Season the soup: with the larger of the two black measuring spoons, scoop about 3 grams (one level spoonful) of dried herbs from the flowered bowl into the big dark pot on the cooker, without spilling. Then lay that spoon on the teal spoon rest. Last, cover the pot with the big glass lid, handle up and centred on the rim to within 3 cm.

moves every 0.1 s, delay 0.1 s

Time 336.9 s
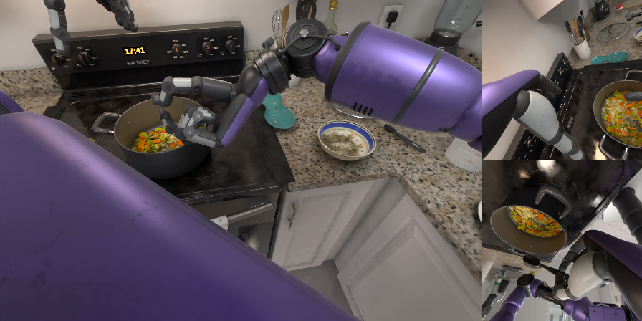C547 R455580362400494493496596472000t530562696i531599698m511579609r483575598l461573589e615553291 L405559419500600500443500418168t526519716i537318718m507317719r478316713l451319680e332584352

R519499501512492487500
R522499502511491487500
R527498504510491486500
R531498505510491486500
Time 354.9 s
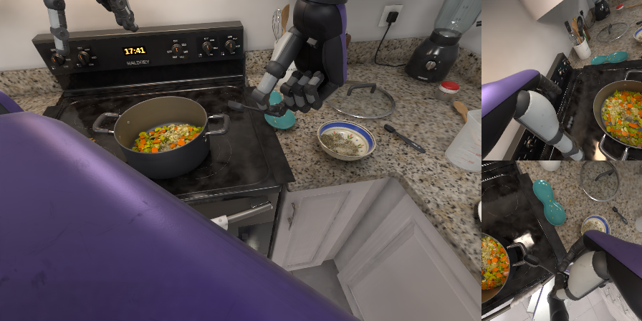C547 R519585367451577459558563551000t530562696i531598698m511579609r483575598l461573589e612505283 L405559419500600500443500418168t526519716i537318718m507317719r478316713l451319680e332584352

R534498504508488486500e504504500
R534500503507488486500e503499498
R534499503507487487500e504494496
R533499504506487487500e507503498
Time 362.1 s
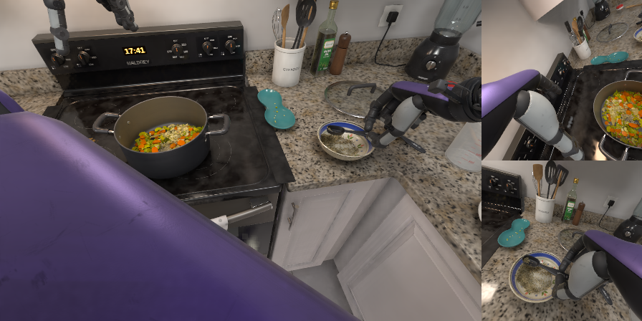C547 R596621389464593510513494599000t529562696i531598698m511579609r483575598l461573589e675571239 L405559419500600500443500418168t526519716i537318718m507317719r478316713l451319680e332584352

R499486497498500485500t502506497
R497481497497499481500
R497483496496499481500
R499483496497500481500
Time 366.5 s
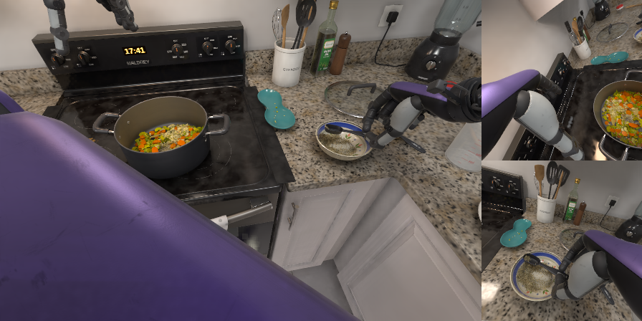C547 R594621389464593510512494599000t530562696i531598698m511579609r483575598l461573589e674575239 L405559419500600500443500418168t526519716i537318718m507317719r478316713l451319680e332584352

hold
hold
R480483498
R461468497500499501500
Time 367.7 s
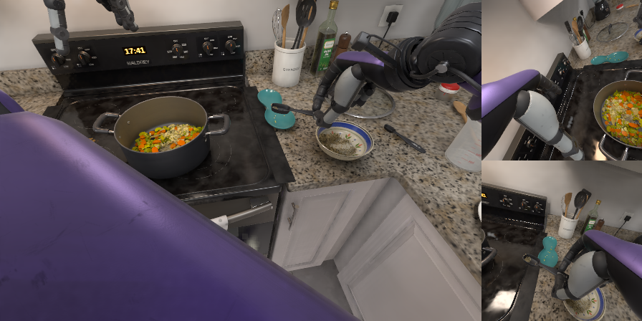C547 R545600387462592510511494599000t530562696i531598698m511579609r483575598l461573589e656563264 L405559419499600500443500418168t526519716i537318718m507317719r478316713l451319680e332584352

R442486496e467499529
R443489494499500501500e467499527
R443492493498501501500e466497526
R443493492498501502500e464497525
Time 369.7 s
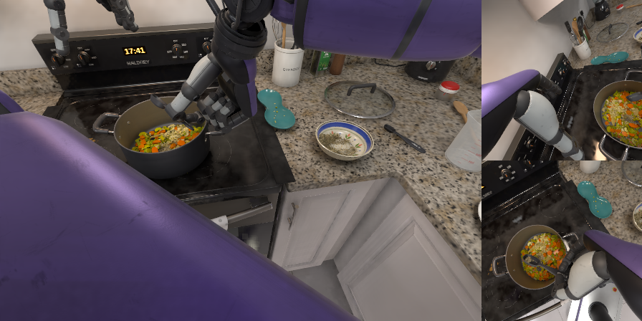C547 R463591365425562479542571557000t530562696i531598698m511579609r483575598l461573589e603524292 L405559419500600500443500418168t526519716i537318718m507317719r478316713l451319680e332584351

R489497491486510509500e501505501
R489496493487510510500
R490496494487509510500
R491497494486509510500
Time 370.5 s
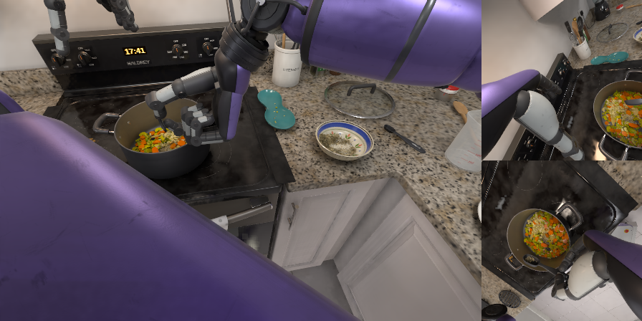C547 R451586360405527485526596509000t530562696i531598698m511579609r483575598l461573589e606535293 L405559419500600500443500418168t526519716i537318718m507317719r478316713l451319680e332584352

R493494499486507513500e507530501
R494495499486506513500
R495496499486505513500
R494496499487505514500e508537498
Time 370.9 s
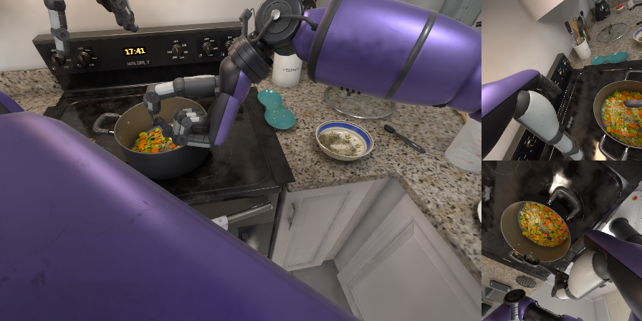C547 R448583360401506492507599484000t530562696i531598698m511579609r483575598l461573589e609547293 L405559419500600500443500418168t526519716i537318718m507317719r478316713l451319680e332585352

R494496500487506514500e507530498
R495496500487506514500e508536496
R497496500487506514500e507544495
R497497500488506514500e507547493
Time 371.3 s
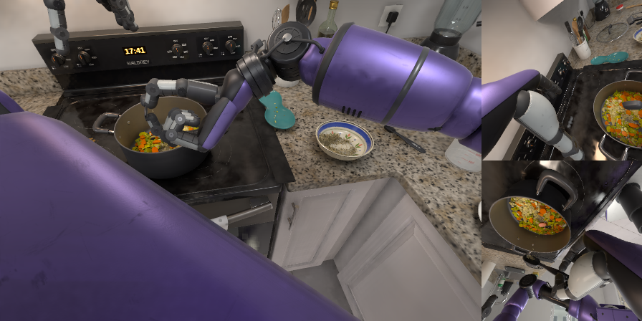C547 R445580361401485503485592464000t530562696i531598698m511579609r483575598l461573589e613559291 L405559419500600500443500418168t526519716i537318718m507317719r478316713l451319680e332584352

R496497500488506514500
R496497499488506513500
R498498499493504508500e503526494
hold
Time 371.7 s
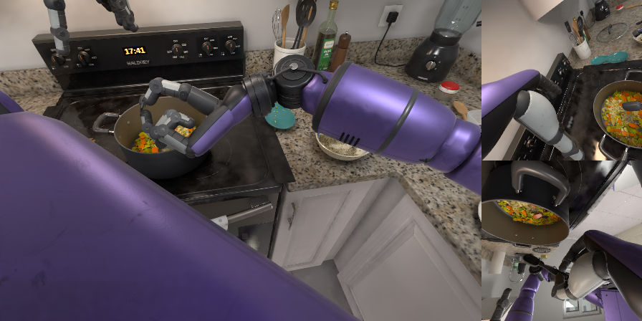C547 R444578362406470515466581452000t530562696i531598698m511579609r483575598l461573589e615572289 L405559419500600500443500418168t526519716i537318718m507317719r478316713l451319680e332584352

hold
hold
hold
hold
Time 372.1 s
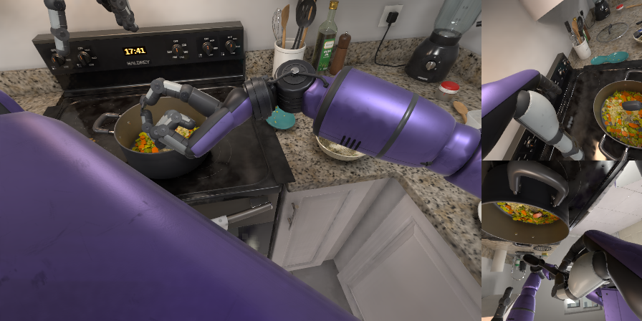C547 R444578363406469515466581452000t530562696i531598698m511579609r483575598l461573589e615572289 L405559419500600500443500418168t526519716i537318718m507317719r478316713l451319680e332584352

R507499499505497495500
R515500500510493490500
R519499502511492487500
R518500501511492487500
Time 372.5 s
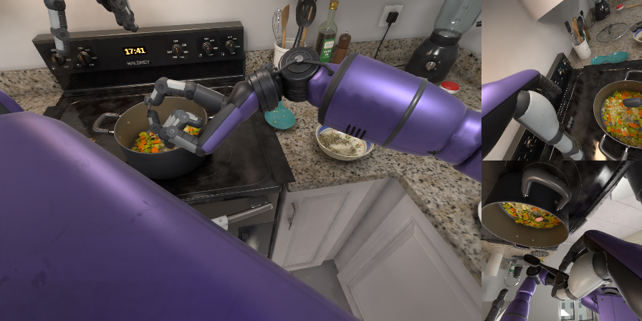C547 R450579362402479504479589460000t530562696i531598698m511579609r483575598l461573589e616563290 L405559419500600500443500418168t526519716i537318718m507317719r478316713l451319680e332584352

R515499500511492487500
R515500500512492487500
R517499500512492487500
R519500500511492487500
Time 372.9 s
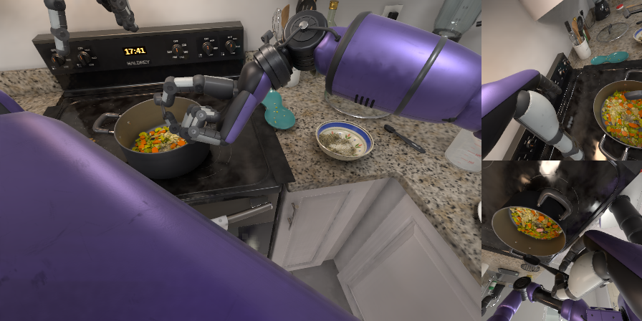C547 R457581362401498490501597475000t530562696i531598698m511579609r483575598l461573589e615548291 L405559419500600500443500418168t526519716i537318718m507317719r478316713l451319680e332584352

R522499501510492486500
R525499501510492486500
R528499502510491487500
R531499502510491487500e494474499
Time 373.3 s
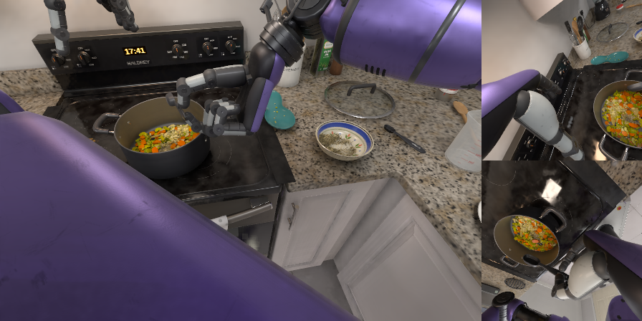C547 R469582362404520478522597492000t530562696i531598698m511579609r483575598l461573589e613535291 L405559419500600500443500418168t526519716i537318718m507317719r478316713l451319680e332584352

R534498503510490486500
R534498502510490486500
R534498502509491486500
R534499501509491486500
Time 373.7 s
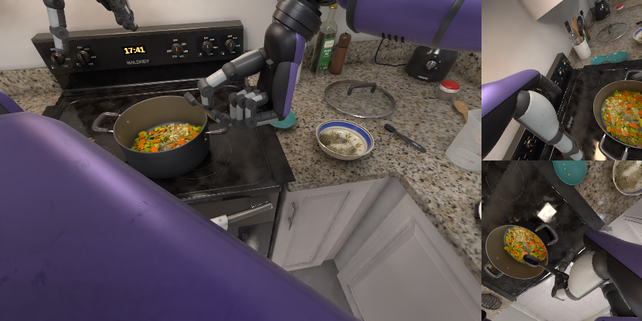C547 R484583363414541469540591511000t530562696i531598698m511579609r483575598l461573589e613522288 L405558419500600500443500418168t526519716i537318718m507317719r478316713l451319680e332583352

R534499502509490486500
R534499502509490486500
R534499503508489486500
R534499503508489487500
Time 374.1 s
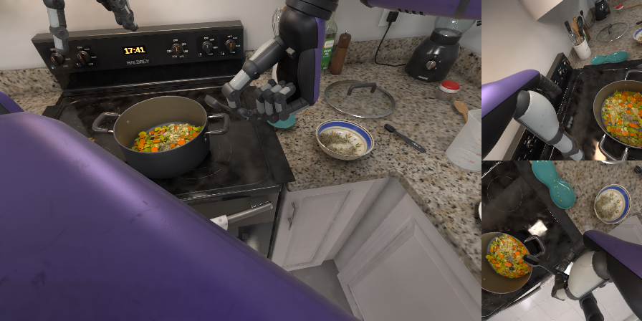C547 R501584364429561464553579530000t530562696i531598698m511579609r483575598l461573589e612512286 L405558419500600500443500418168t526519716i537318718m507317719r478316713l451319680e332584352

R533498504508489487500
R534499504507488486500t499506498
R533498504507488486500
R533499504507488487500e500503502
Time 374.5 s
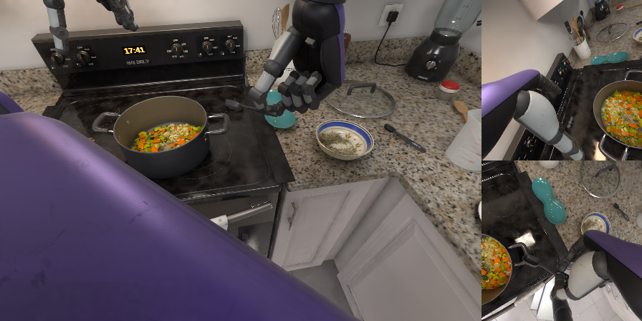C547 R517585367449576460559565548000t529562696i531598698m511579609r483575598l461573589e611505283 L405558419500600500443500418168t526519716i537318718m507317719r478316713l451319680e332583352

R533499504507488487500e502505502
R533500504507488487500
R533500504507488487500
R531499504507487487500e506503499
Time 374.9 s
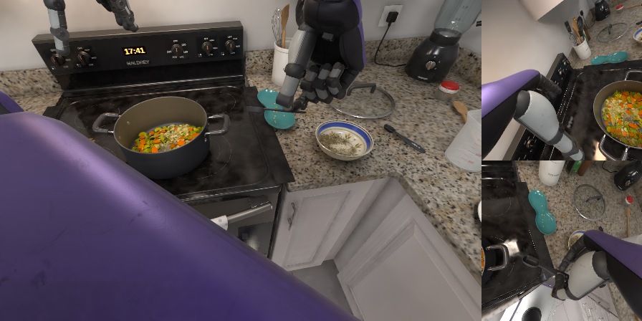C547 R533586369472588461559548565000t529562696i531598698m511579609r483575598l461573589e614503281 L405559419500600500443500418168t526519716i537318718m507317719r478316713l451319680e332584352

R530499504506487488500e509512501
R528500505506487489500e509509500
R525500506505486490500
R523498506505485490500
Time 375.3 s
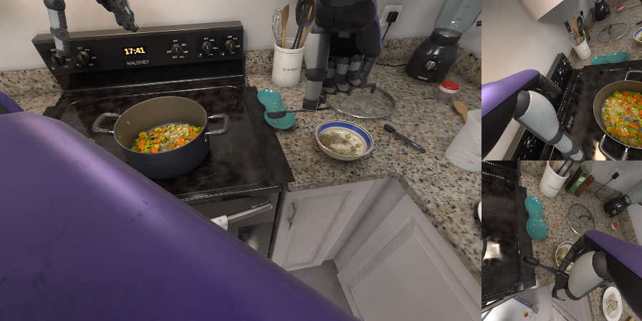C547 R547586373494594465549533581000t529562696i531598698m511579609r483575598l461573589e618502279 L405559419500600500443500418168t526519716i537318718m507317719r478316713l451319680e332584351

R523498506505484491500e513514500
R523499506505485491500e516520501
R524500506505485491500e515512498
R522499506505485491500e515506495
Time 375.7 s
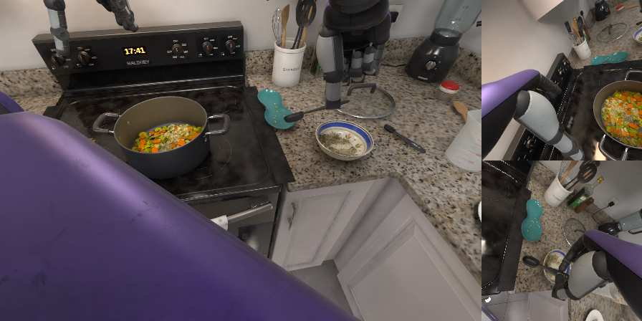C547 R559586377516595473532521593000t529562696i531598698m511579609r483575598l461573589e623504277 L405559419500600500443500418168t526519716i537318718m507317719r478316713l451319680e332584351

R521499505505485492500
R523500505505485492500
R524501505504485491500
R524501504504486491500
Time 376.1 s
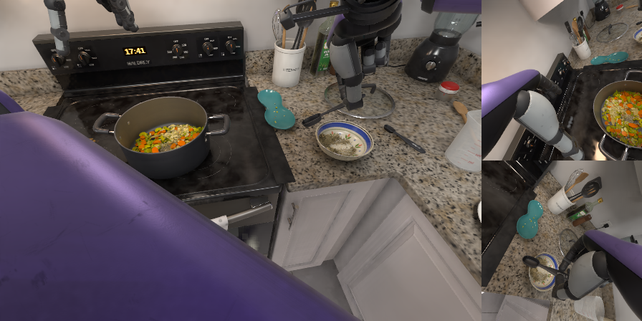C547 R570587381534593485511512599000t529562696i531598698m511579609r483575598l461573589e630503273 L405559419500600500443500418168t526519716i537318718m507317719r478316713l451319680e332585352

R524502502505487490500
R526505501506488489500
R528509499506489488500
R528512498505490487500
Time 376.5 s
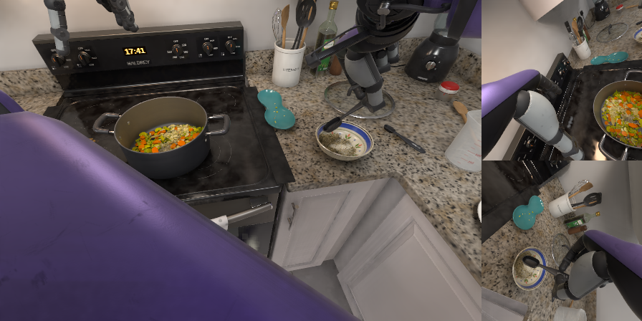C547 R583588383551586501493504600000t529562696i531598698m511579609r483575598l461573589e638501267 L405559419500600500443500418168t526519716i537318718m507317719r478316713l451319680e332584352

R526515497505492486500
R523519496504493486500
R518524496503495486500
R513525496503496488500
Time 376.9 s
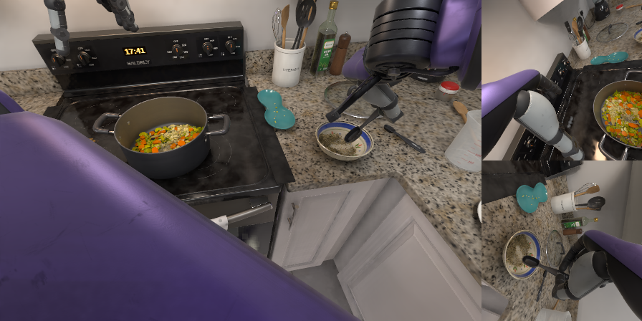C547 R595596383567573513482499598000t529562696i531598698m511579609r483575598l461573589e641502266 L405559419500600500443500418168t526519716i537318718m507317719r478316713l451319680e332584352

R505516497501498492500
hold
hold
R499499498
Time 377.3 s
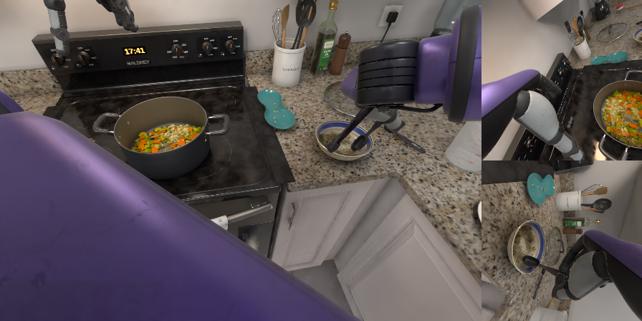C547 R597600383572567516480499598000t529562696i531598698m511579609r483575598l461573589e639502267 L405559419500600500443500418168t526519716i537318718m507317719r478316713l451319680e332584352

hold
hold
R499499499
R499499499
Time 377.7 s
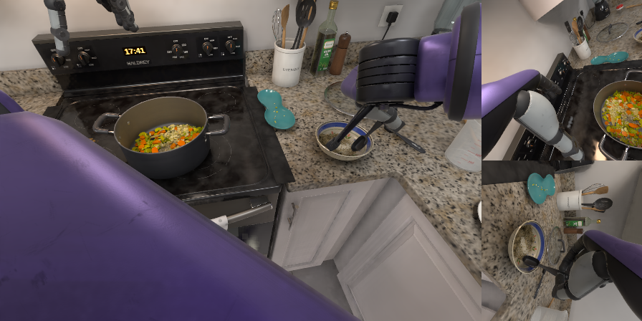C547 R597600383572568515480499598000t529562696i531598698m511579609r483575598l461573589e639502267 L405559419500600500443500418168t526519716i537318718m507317719r478316713l451319680e332584352

hold
R500500499
hold
hold
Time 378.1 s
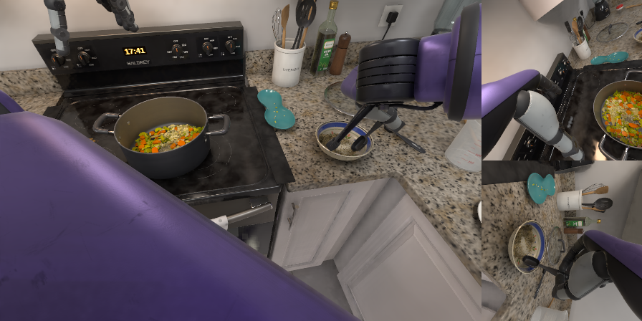C547 R597600383572568515480499598000t529562696i531598698m511579609r483575598l461573589e639503267 L405559419500600500443500418168t526519716i537318718m507317719r478316713l451319680e332584352

R498509499
R495517499
R489516500t501506497
R484506502
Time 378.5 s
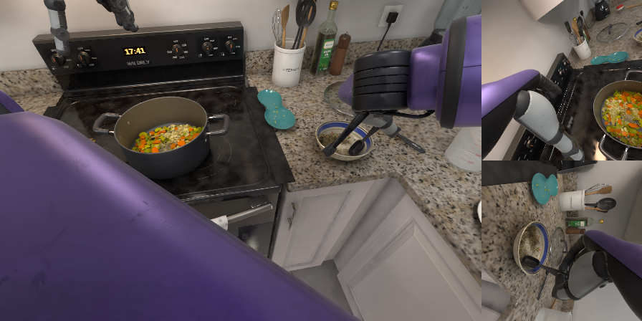C547 R595606383572568515480499598000t529562696i531598698m511579609r483575598l461573589e637506269 L405559419500600500443500418168t526519716i537318718m507317719r478316713l451319680e332584351

R481500502
R480499503
R483501506500500502500
R488500507500499504500
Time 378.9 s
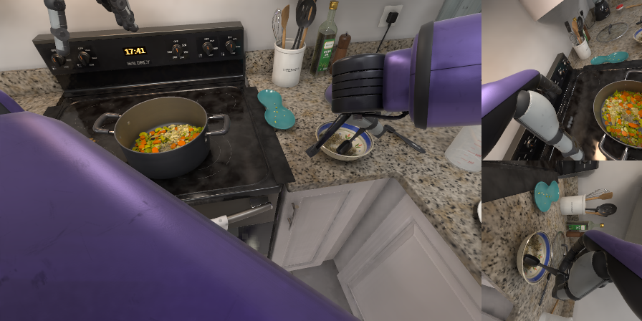C547 R587607385571568515480499598000t529562696i531598698m511579609r483575598l461573589e632507274 L405559419500600500443500418168t526519716i537318718m507317719r478316713l451319680e332584352

R501491506500499501500
R513484503501499498500
R521488502
R524498502501500500500
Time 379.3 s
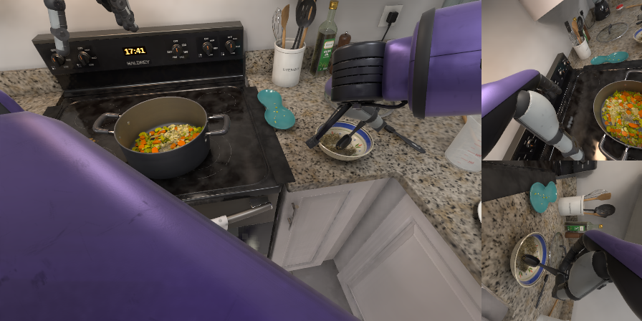C547 R591603388572568515480499598000t529562696i531598698m511579609r483575598l461573589e634505272 L405559419500600500443500418168t526519716i537318718m507317719r478316713l451319680e332584352

R521508502
R512512501
R497508499
R485501498
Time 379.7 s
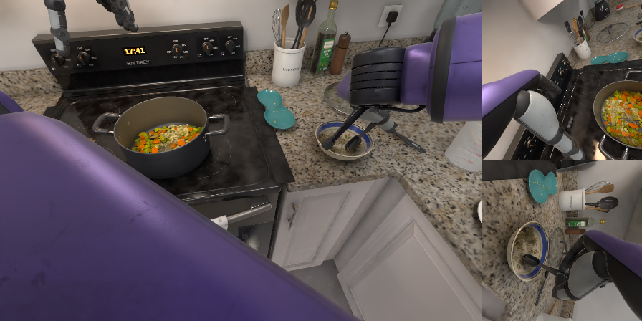C547 R596607389571568515480499598000t529562696i531598698m511579609r483575598l461573589e637507271 L405559419500600500443500418168t526519716i537318718m507317719r478316713l451319680e332584351

R480499498500500501500
R481500499499500504500
R486502499499500509500
R491503499498500514500e521521494
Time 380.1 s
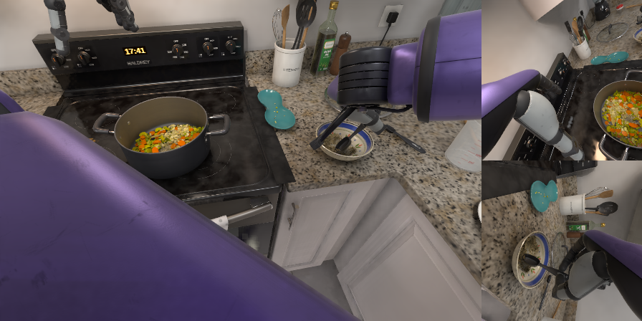C547 R589608388567573515480499598000t529562696i531598698m511579609r483575598l461573589e635508272 L405559419500600500443500418168t526519716i537318718m507317719r478316713l451319680e332584351

R497503500498500517500
R501503501498500519500
R507505501498500520500
R511509500498500520500
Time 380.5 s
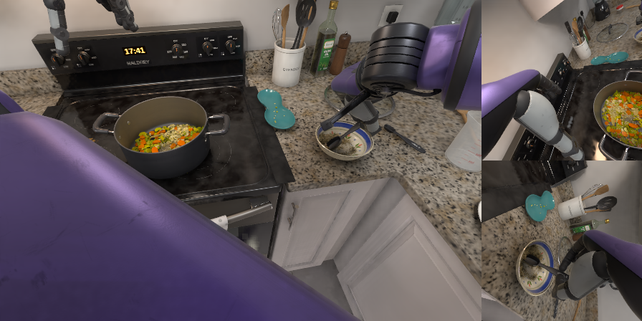C547 R587610389546588511481498598000t529562696i531598698m511579609r483575598l461573589e648515266 L405559419500600500443500418168t526519716i537318718m507317719r478316713l451319680e332584352

R515512500499500519500
R516513501499500519500
R514513501499500520500
R512513500499500520500
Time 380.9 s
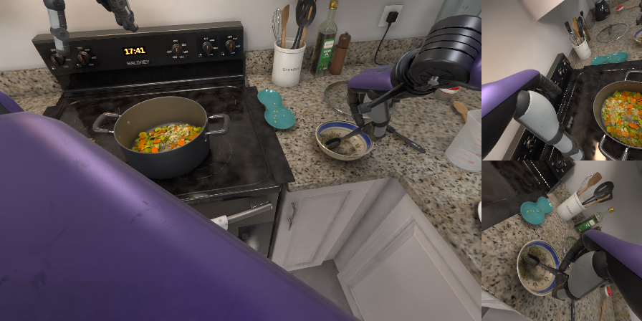C547 R591617389520598507481497598000t529562696i531598698m511579609r483575598l461573589e661526257 L405559419500600500443500418168t526519716i537318718m507317719r478316713l451319680e332584352

R509513500499501519500
R506512500499501519500
R503509499499501518500
R501507499499501517500t502506498i501495498
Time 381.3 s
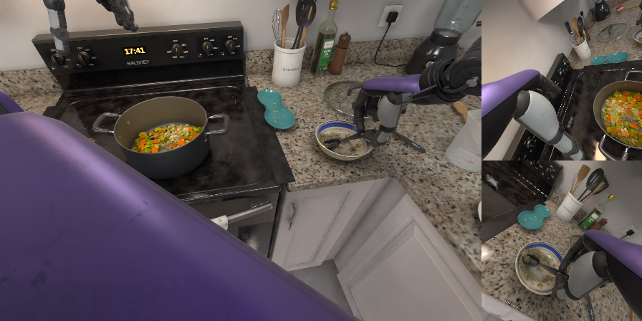C547 R592622389493600503482496598000t529562696i531598698m511579609r483575598l461573589e669539250 L405559419500600500443500418168t526519716i537318718m507317719r478316713l451319680e332584351

R500504499499501515500
R502502499499501514500
R504498498500503512500
R506497498500506509500
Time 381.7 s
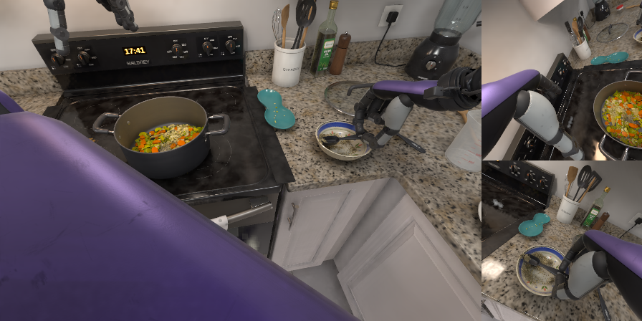C547 R592623389472596501485494599000t530562696i531598698m511579609r483575598l461573589e673549245 L405559419500600500443500418168t526519716i537318718m507317719r478316713l451319680e332584351

R507495498500507508500
R505495497499506507500
R504497498499503504500
hold
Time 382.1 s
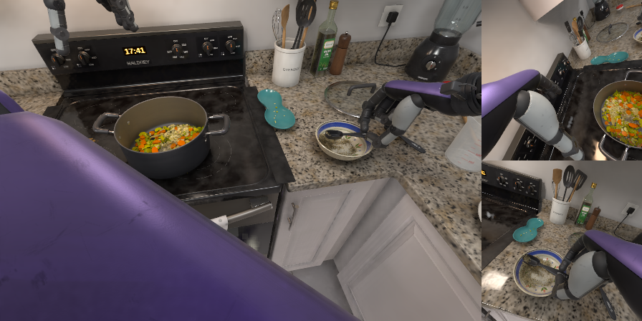C547 R594621389463593503493494600000t530562696i531598698m511579609r483575598l461573589e676551241 L405559419500600500443500418168t526519716i537318718m507317719r478316713l451319680e332584352

R498499499500500500500
hold
hold
hold
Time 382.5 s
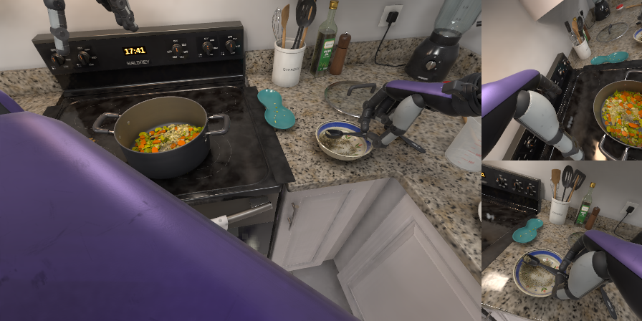C547 R594621389463593503493494600000t530562696i531598698m511579609r483575598l461573589e676551241 L405559419500600500443500418168t526519716i537318718m507317719r478316713l451319680e332584352

hold
R499498499
hold
hold
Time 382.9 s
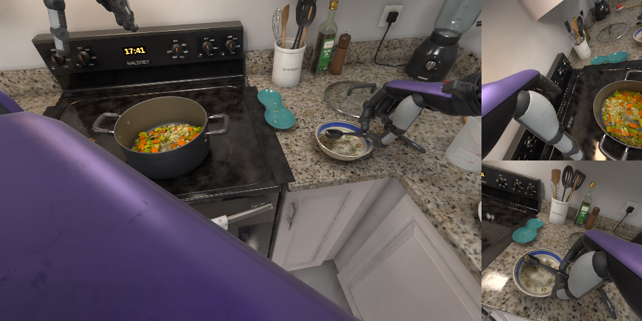C547 R594621389463593503493494600000t530562696i531598698m511579609r483575598l461573589e676551241 L405559419500600500443500418168t526519716i537318718m507317719r478316713l451319680e332584352

hold
R480483497500501501500
R461468495500503501500
R451463495500503500500
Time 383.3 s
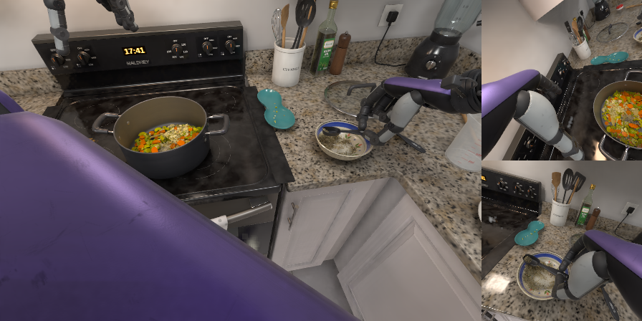C547 R586615388461592504496494600000t530562696i531598698m511579609r483575598l461573589e674548243 L405559419499600500443500418168t526519716i537318718m507317719r478316713l451319680e331584351

R449469495500503499500
R448477497500503499500
R446482497500503500500e478486527
R442484497500503500500
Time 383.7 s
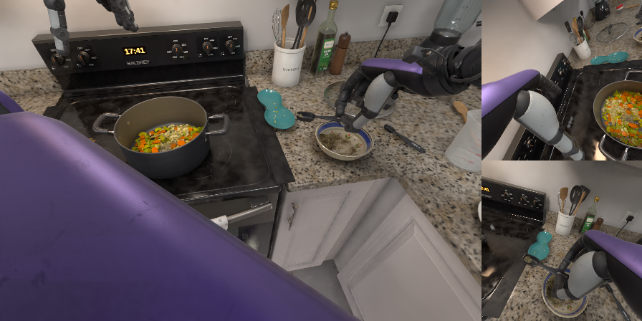C547 R563604387461592506502494600000t530562696i531598698m511579609r483575598l461573589e668538251 L405559419499600500443500418168t526519716i537318718m507317719r478316713l451319680e332584351

R442484497500504500500
R442486497500504500500
R443486497500503500500
R443488496499502500500
